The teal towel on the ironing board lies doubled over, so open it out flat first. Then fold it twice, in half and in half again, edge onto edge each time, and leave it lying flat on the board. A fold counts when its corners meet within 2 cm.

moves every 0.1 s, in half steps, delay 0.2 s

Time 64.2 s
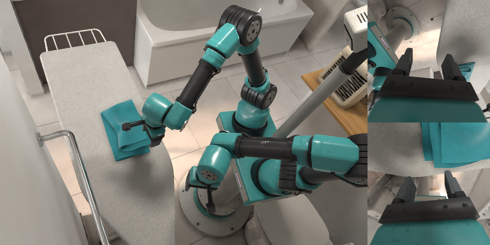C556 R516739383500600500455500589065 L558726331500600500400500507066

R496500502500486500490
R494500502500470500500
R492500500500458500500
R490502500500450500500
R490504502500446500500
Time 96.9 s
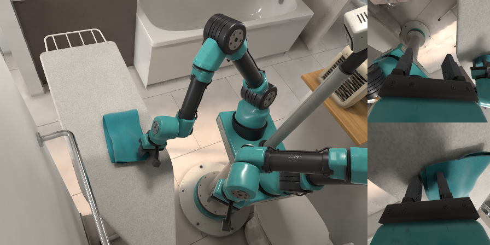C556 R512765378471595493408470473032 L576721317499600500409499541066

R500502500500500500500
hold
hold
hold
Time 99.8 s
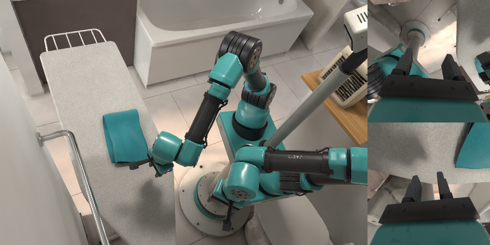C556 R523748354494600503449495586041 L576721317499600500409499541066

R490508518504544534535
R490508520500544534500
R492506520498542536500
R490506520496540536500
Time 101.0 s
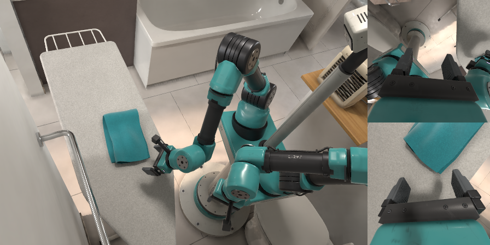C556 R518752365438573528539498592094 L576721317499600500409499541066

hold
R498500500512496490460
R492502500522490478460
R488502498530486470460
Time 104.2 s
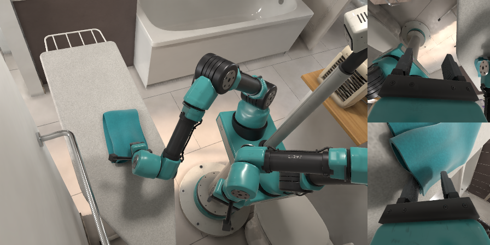C556 R502758376480574564478433571051 L576721317499600500409499541066

R498492506528500508500
R496492510526500508500
R496496508514500506500
R500498504
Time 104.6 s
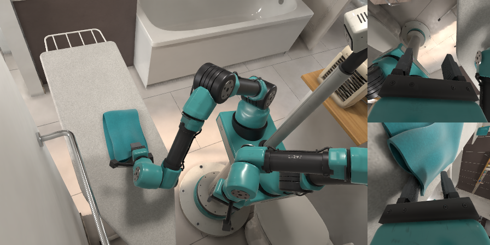C556 R502757376477559577482419556051 L576721317499600500409499541066

R500500502502500500500
R500500500
hold
hold
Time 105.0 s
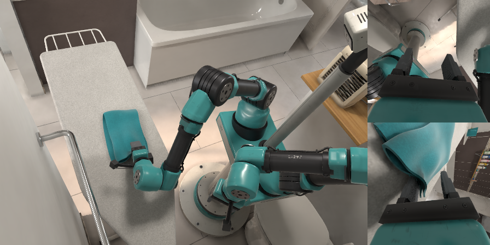C556 R502756377475553581484415550051 L576721317499600500409499541066

R500500500500500500460
R500500500500500500460
R500500500500500500460
R500500500500500500460
hold
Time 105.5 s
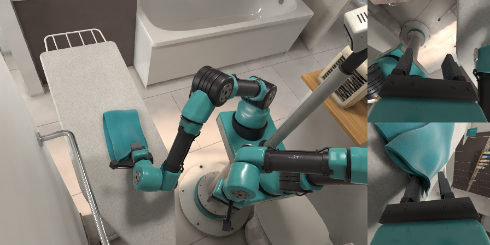C556 R502756377475553581484415550036 L576721317499600500409499541066

hold
hold
hold
hold
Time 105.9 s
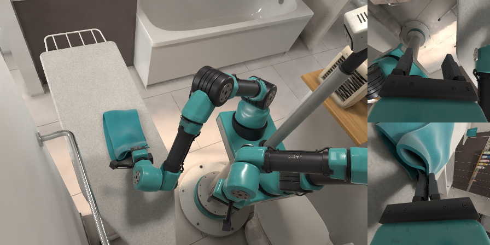C556 R502756377475553581484415550005 L576721317499600500409499541066

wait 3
R504492486
R508482472498500500500
R506472474488496502500
R500468488476492502500
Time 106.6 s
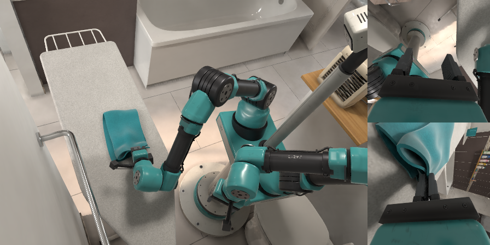C556 R502755376475553581484415550005 L576721317499600500409499541066

R498470496468490502500
R498474500464490498500
R494470510464490492500
R490466520466494486500
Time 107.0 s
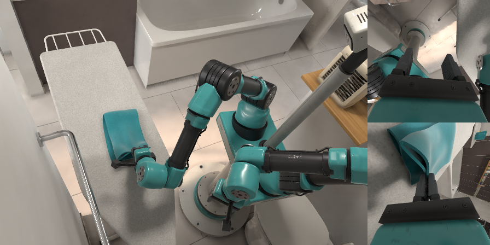C556 R502749372471563572483423561005 L576721317499600500409499541066

R488468526472496484500
R490474524478496486500
R494486514488498492500
R498494504496500496500
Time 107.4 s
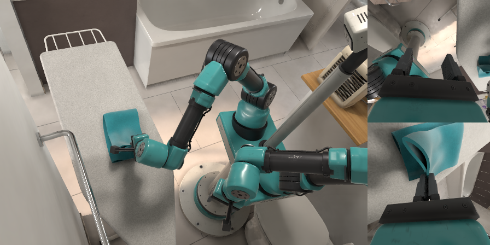C556 R501742376474581552473442577005 L576721317499600500409499541066

hold
hold
hold
hold
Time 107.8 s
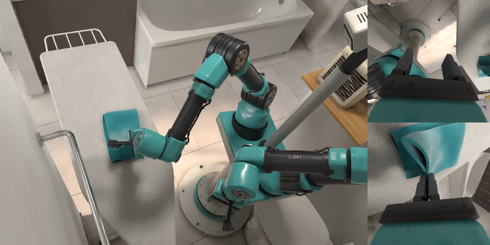C556 R500741378477585548471447579005 L576721317499600500409499541066

R492488522492498496500
R482474546484496490500
R474464566478496486500
R470464574474496486500
R466470584474496486500
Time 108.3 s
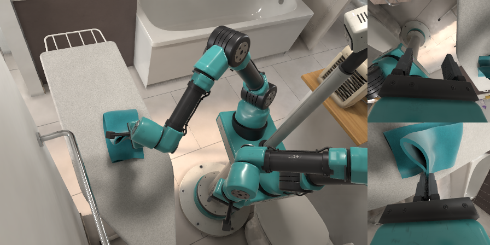C556 R497737384480589541467455583005 L576721317499600500409499541066

R464478588474494486500
R462488590476496486500
R462492592478496488500
R460496590478496490500
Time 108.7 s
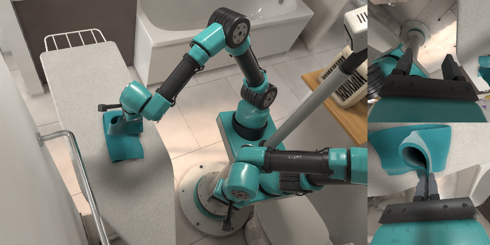C556 R490731403489597522460475588005 L576721317499600500409499541066

R460496590478496490500
R460498590480498490500
R460500590482500490500
R460508592480500490500
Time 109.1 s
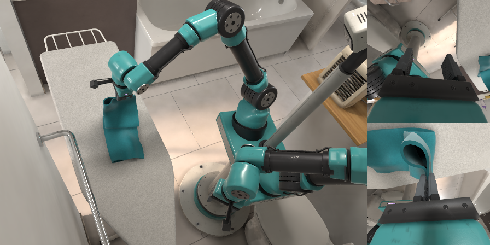C556 R481730422497600506456493590005 L576721317499600500409499541066

R462518586480500490500
R462528586482500490500
R460536584482500490500
R462542582482500492500
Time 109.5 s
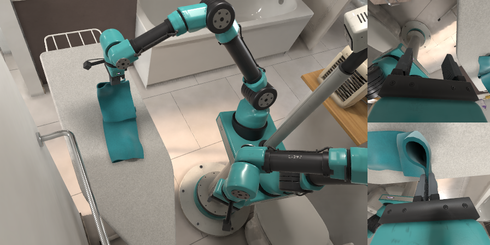C556 R473733442504600491456510590005 L576721317499600500409499541066

R464544582480500492500
R464548578478500490500
R466554574478500490500
R466556574480500490500
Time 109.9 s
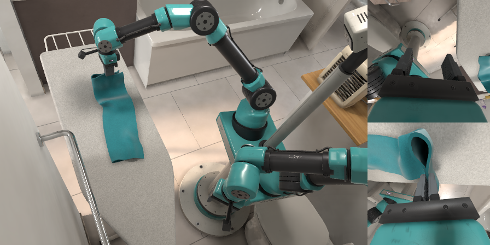C556 R464742460511597477457525587005 L576721317499600500409499541066

R466550576484500490500
R468538568488500494500
R472524562492500496500
R474514556496500498500
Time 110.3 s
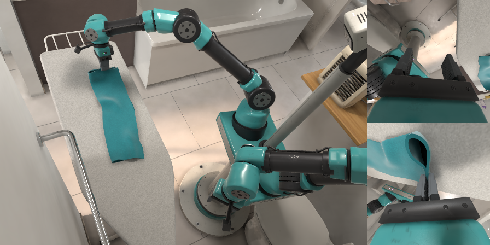C556 R457753476518592464460540582005 L576721317499600500409499541066

R474514556
R472510556498500500500
R474508550
R486504530
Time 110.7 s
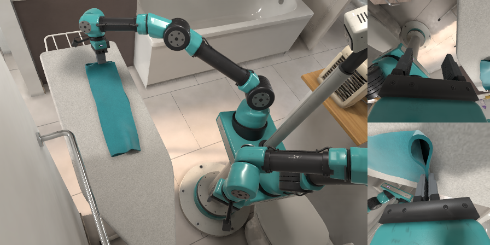C556 R451756489519590462460543581005 L576721317499600500409499541066

R496502510
L500500500
hold
hold
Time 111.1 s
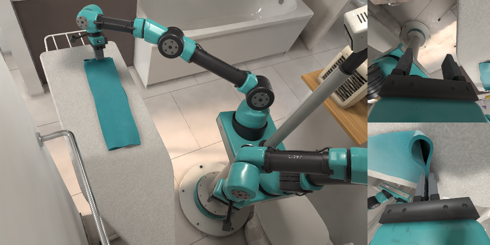C556 R448757494519590461460543581005 L576721317499600500409499541066

R508488484506500502500
R514476468512500504500
R520466456516500508500
R526466446518500510500
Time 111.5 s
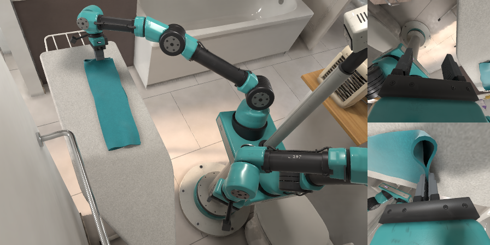C556 R450756492518591464460540582005 L576721317499600500409499541066

R534456434522500512500
R536456422524502512500
R538456414524502512500
R538460412524504510500
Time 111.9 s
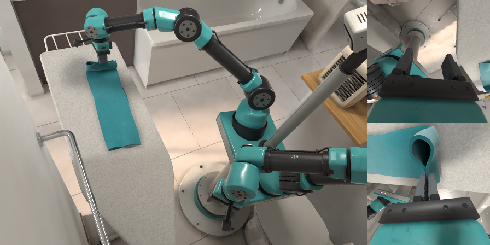C556 R456748479511597478457525587005 L576721317499600500409499541066

R538466410522504510500
R540476408522504510500
R542484406524504510500
R542492406526504510500
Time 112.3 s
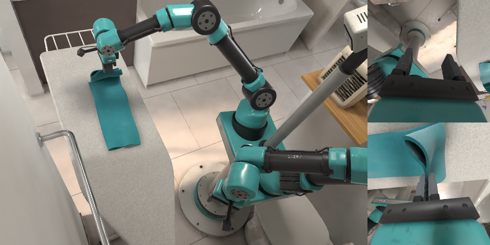C556 R464740460502600495459506591005 L576721317499600500409499541066

R542496406526504512500
R540496406524504512500
R540498406524504510500
R542504404524504508500
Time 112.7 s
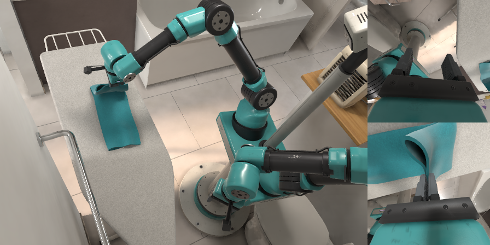C556 R473738439494599514462485591005 L576721317499600500409499541066

R542508406524504508500
R542512406524504510500
R542518406524504510500
R540524408522506508500
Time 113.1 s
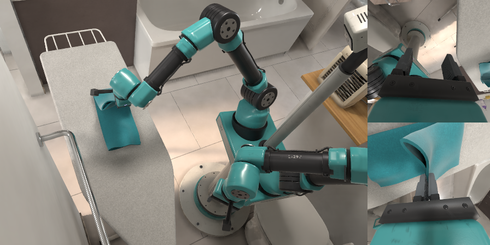C556 R482739419488594532466466588005 L576721317499600500409499541066

R538530410520506506500
R536540416522506506500
R532548426522504506500
R522550448518502506500
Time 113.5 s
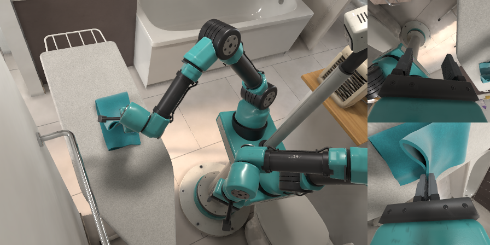C556 R491744399484587547472450582005 L576721317499600500409499541066

R514550468514500506500
R508552482512500504500
R506548488510500504500
R502530494506500502500
